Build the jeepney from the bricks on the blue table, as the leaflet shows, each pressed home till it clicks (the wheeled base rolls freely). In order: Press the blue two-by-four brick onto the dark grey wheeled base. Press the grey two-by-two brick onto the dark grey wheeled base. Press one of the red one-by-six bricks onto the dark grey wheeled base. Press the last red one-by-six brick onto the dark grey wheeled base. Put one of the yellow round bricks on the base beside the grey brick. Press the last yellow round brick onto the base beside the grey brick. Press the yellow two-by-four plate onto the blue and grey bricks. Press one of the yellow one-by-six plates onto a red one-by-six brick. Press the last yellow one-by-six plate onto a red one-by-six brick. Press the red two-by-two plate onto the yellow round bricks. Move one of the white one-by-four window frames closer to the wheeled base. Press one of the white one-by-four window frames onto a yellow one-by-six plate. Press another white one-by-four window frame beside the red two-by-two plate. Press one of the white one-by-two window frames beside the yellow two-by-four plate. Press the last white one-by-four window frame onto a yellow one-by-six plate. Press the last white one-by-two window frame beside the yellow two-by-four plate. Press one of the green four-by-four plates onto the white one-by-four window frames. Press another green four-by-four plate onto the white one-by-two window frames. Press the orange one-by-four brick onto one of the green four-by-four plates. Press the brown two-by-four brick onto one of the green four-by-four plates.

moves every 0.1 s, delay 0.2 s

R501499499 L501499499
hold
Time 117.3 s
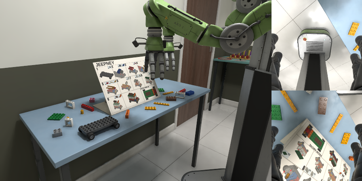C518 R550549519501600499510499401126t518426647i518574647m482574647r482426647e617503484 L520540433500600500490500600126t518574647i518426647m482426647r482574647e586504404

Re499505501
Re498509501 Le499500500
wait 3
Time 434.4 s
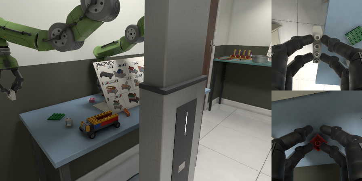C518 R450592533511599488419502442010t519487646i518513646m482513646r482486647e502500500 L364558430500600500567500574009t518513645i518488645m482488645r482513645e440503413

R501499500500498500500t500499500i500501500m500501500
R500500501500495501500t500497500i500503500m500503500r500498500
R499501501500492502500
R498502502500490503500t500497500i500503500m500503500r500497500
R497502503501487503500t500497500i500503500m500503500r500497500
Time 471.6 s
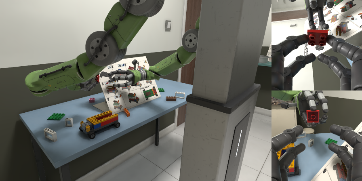C518 R476555465412505453453486587044t519470646i518530647m482530647r482470647e569507445 L451550451560514579478597500026t518522647i518479646m482491643r482510643e481510380

R526500518517498498500i500499499m500499500 L499504487501504517500
R526500518518497497500t500501500r500501500 L500504487501504517500
R526500517518497497500 L500504487500505517500
R526500518517496497500 L500504487500505517500
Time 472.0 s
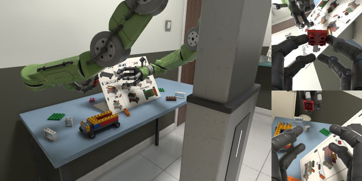C518 R487556472413520454450467580043t519470646i518529646m482529647r482470647e571505442 L450552446558528576454589503026t518522647i518479646m482491643r482510643e484511378

R526500517517495497500 L500504488500506517500
R526500518517495498500 L501504488500507516500
R527500518517495497500 L501505487500507516500
R526500519516494497500 L501505487500507516500
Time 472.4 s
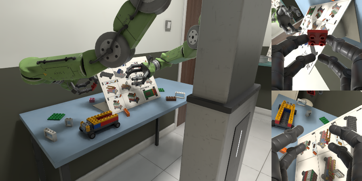C518 R498557480417534456444450566042t519471646i518529646m482529647r482471647e571503441 L450555440556542571434575508026t518522647i518479646m482491643r482510643e487511377

R526500518516493497500m500499500 L501506488500508515500
R526501517516493497500t500503500i500495500m500494499r500506499 L501506488500508515500
R526502517516493496500t500501500i500500501m500499500r500501500 L501506488500508515500
R525502517516492496500m500501500 L501507488500509515500
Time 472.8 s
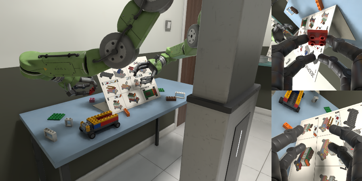C518 R509557488422548459437439548041t519471646i518528646m482528647r482472646e571502442 L450558435553554566420558516026t518522647i518479646m482491643r482510643e491512376

R525502516516491496500i500502500 L501508488499510515500
R525502516516491496500 L501508488499510515500
R524503515515491496500 L502508489499510514500
R524504514514491496500 L502508489499511513500
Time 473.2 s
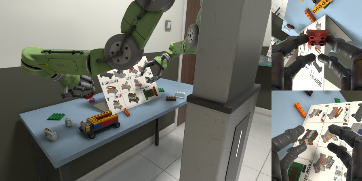C518 R520559495430561463429434526040t519472646i518528647m482528647r482472646e571502444 L450561430548565559412540528026t518522647i518479646m482491643r482510643e494513376

R524505514514490495500 L502509489498511513500
R523505514514490495500 L502510489498511513500
R523505513514490495500 L503511489498512513500
R523506512513489495500e500497504 L502511489498512513500
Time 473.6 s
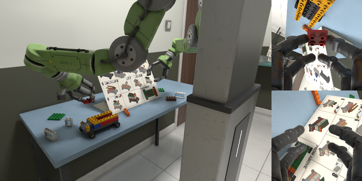C518 R530561501439572467423436502040t519472646i518528646m482528647r482472646e571503446 L450566425543575550412523541026t518522647i518479646m482491643r482510643e497514375

R523507512513489494500 L502510489498513512500
R523507511512489494500 L502510489497513512500
R523507511512488494500 L502511489497513512500
R522508511512488494500 L502512489497513511500
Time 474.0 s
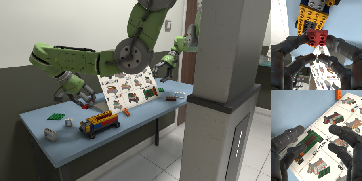C518 R541565507451583473420445475040t519472646i518528646m482528647r482472646e571503447 L451571420536585538419508559026t518522647i518479646m482491643r482510643e501515374

R522508511512488494500 L502512489497513510500
R522508510511488493500 L501515491497511508500
R521508510510487493500 L501518493498508506500
R521508509510487493500 L501516496498505504500
